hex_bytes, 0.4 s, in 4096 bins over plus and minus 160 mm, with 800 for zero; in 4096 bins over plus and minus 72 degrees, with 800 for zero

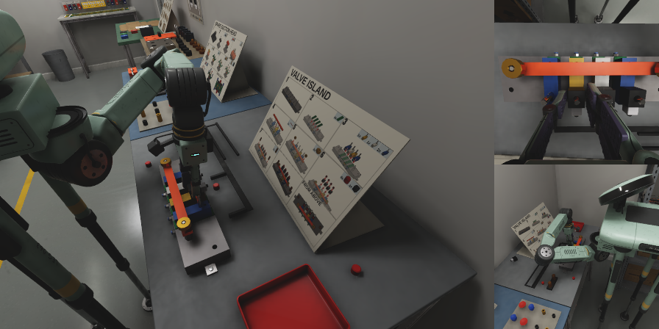R -156 423 435, -13 99 -5, -40 -1 92, 33. Base. Camera 517, -4 64 77, 100 6 0

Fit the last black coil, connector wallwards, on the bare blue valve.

6EC97358F8187FF5E7A75800800800
